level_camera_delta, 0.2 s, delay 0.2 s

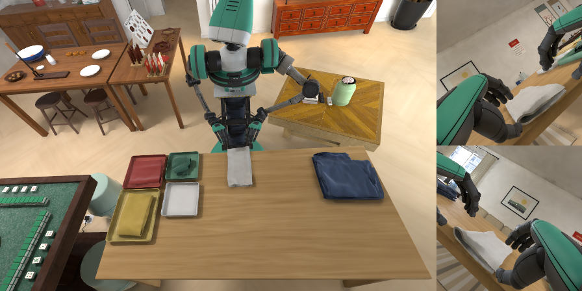R -46 1059 853, 32 66 -67, 29 -75 -60, 45, tips 15 17 124, 21 77 125, 4 76 125, -12 77 121, -28 79 109. L 92 1060 851, -33 67 -67, 30 75 60, 44, tips 15 -17 125, 21 -76 125, 4 -77 125, -13 -77 122, -28 -79 109. Base. Camera 1108, -7 79 61, 100 9 0

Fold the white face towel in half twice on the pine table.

R503535494495500497500t500499500i500500500r500500500l500500500 L499536494494500503501t500500500i500500500r500500500l500500500 B500500500
